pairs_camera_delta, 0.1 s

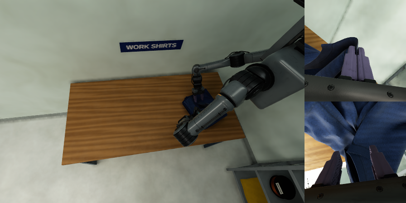R 420 -17 1296, 23 82 52, 95 -30 5, 53. L 442 60 1113, 85 -44 30, 52 58 -63, 5. Base. Camera 1271, 8 -44 -89

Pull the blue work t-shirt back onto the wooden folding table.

R: position x=+1 y=+3 z=+0 rotation rx=-0.7 ry=+1.1 rz=-0.4 | L: position x=+0 y=+0 z=+0 rotation rx=+0.1 ry=+0.0 rz=+0.0 grip=+1 | base forward=+0 left=+0 turn_left=+0.0
